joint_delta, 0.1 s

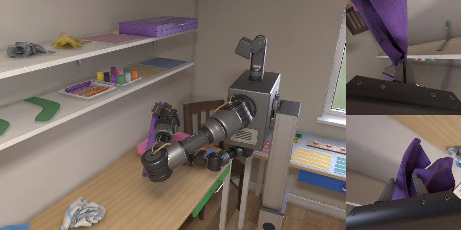R joints 3 -6 -64 88 66 -7 -45, 490 12 274, 100 -3 -8, -3 77 -64, 46. L joints 56 54 -64 141 -10 -36 46, 497 99 577, 67 -74 -9, 67 55 50, 4. Torso joints 944. Base. Camera -166 1439 1152, 37 -85 -38, -91 -41 2

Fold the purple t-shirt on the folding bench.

L499500500500502499498496
